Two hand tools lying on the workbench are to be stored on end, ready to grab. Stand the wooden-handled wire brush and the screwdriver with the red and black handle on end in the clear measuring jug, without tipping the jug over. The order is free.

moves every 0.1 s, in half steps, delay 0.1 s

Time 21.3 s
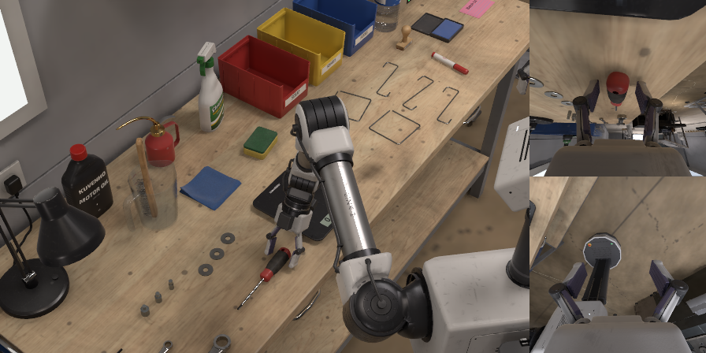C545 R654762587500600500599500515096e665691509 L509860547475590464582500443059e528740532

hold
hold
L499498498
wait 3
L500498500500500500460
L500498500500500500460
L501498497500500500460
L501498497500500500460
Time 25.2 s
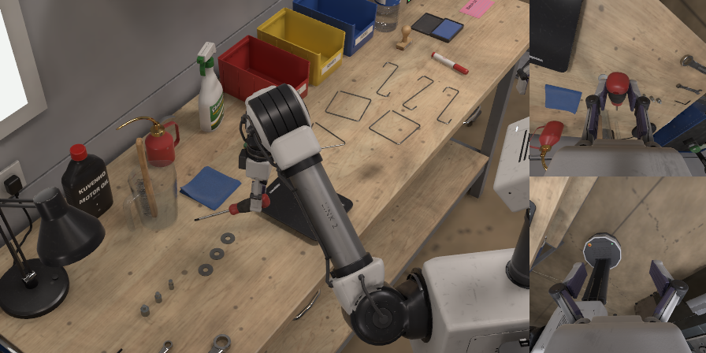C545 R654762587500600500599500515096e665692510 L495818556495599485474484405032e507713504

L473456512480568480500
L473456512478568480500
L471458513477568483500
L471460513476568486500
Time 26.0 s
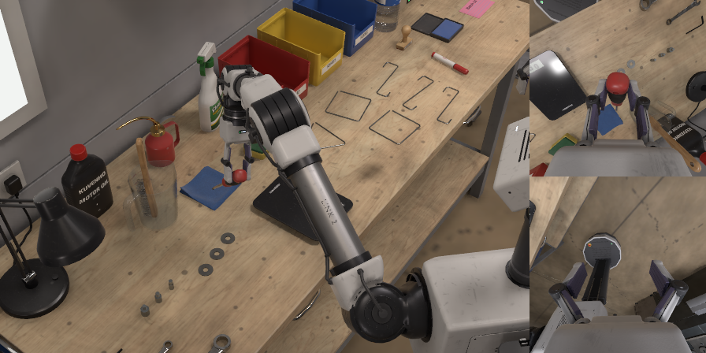C545 R654762587500600500599500515096e665691509 L483802562496591458407481467032e508723514

L465462515471570498500
L465462515470570500500
L463464516471568502500
L461466516470568505500
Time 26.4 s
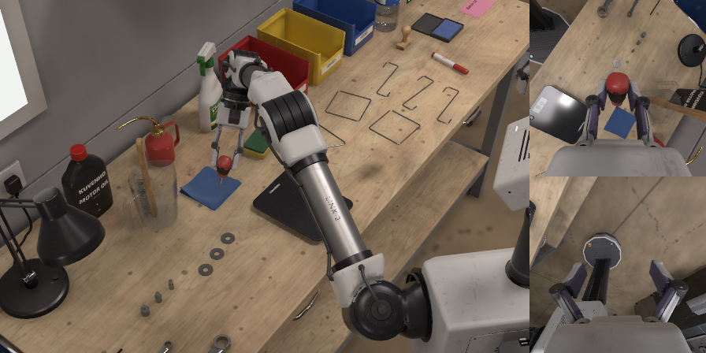C545 R654762587500600500599500515096e665691509 L477796564481584448402483509032e513729521

L462466518470568507500
L460468519472570510500
L460468519473570514500
L461468521474570516500
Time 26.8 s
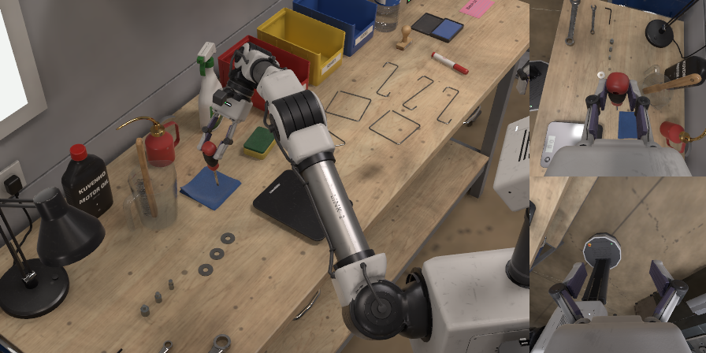C545 R654762587500600500599500515096e665691509 L468790569453571448419488558032e517730523

L461468521475570520500
L458470524478570521500
L453470528480570522500
L449470529483568523500
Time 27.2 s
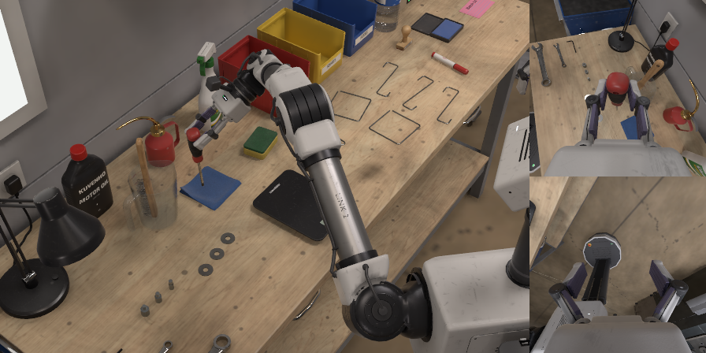C545 R654762587500600500599500515096e665691509 L460784573425556465454494589032e520724520

L442472534487562524500
L437476538491554521500
L440482535495538515500
L453490528498524507500
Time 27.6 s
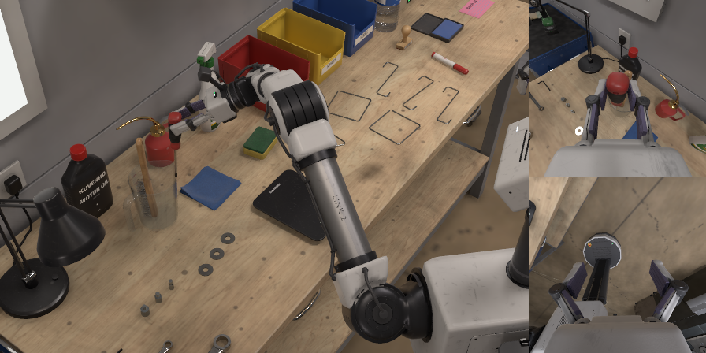C545 R654762587500600500599500515096e666691509 L449779580409542493492499600032e515719515

L472494517
L492496507501506502500
hold
hold
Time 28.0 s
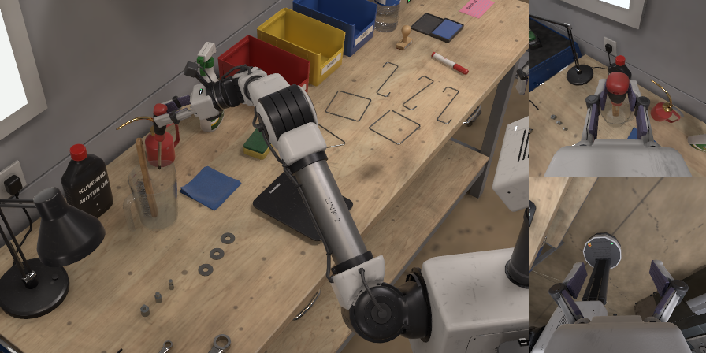C545 R654762587500600500599500515096e666691510 L442778584408539502502501600032e511721514

hold
hold
L501522497502500499500
L501548497
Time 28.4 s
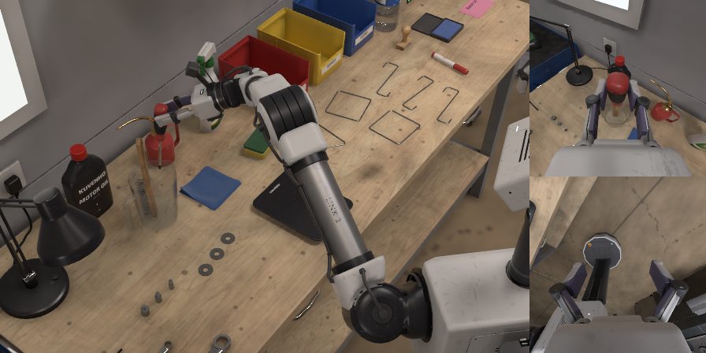C545 R654762587500600500599500515096e665691509 L442778584408539503503501600032e511720514

L501576497
L501590497
L503596497
L503596497
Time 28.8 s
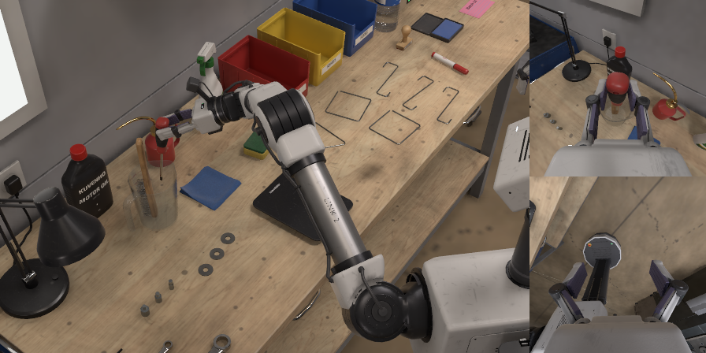C545 R654762587500600500599500515096e665691509 L442791584408539503503500600032e510727518

L503592497502500499500
L503586497
L503570497
L503552497
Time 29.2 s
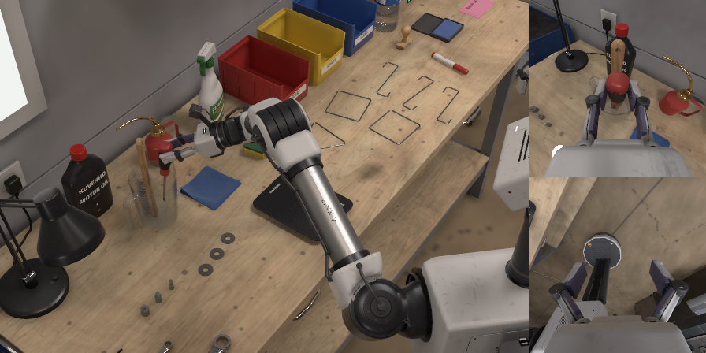C545 R654762587500600500599500515096e665691509 L442809584408539503503499600032e510737523

L503536497
L503526497
L503520497
L504516499
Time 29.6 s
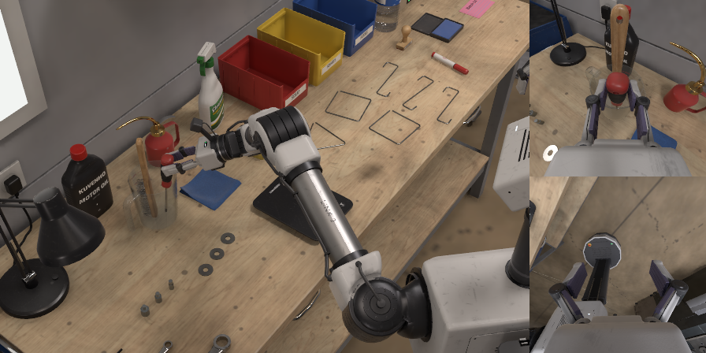C545 R654762587500600500599500515096e665691509 L442818584408539503503499600032e510743526

L504508499
hold
hold
hold
